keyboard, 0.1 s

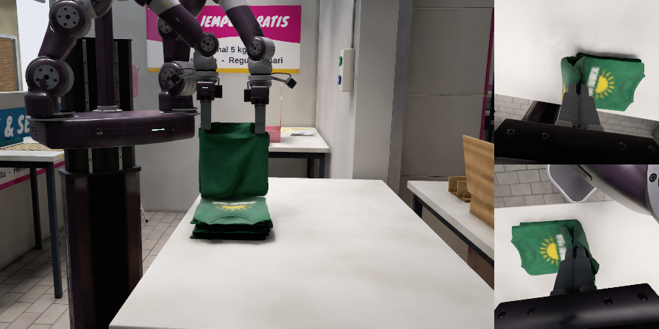R -116 131 1326, -1 100 1, -5 -1 100, 4. L 39 141 1325, 1 100 1, -6 1 -100, 5. Base. Camera 400, 0 18 98, 100 -1 0

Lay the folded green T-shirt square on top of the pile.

R> f5 s5 i1 x4 L> f4 s5 i1 x5
